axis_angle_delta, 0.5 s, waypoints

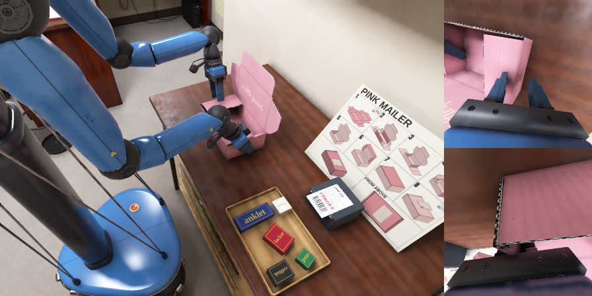R 556 -117 26, 54 -4 -84, 0 100 -5, 15. L 547 129 87, 0 -34 -94, 1 94 -34, 44. Base. Camera 172 -641 764, 30 58 -76, 90 -43 3

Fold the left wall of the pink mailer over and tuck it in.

right position: 0.1 -0.2 -0.4; rotation: -0.78 -0.61 -0.14 1.6; gripper: 1.0
left position: 0.1 -2.2 -1.1; rotation: 1.00 0.00 -0.04 6.6; gripper: 4.0
base: 0.0 0.0 0.0
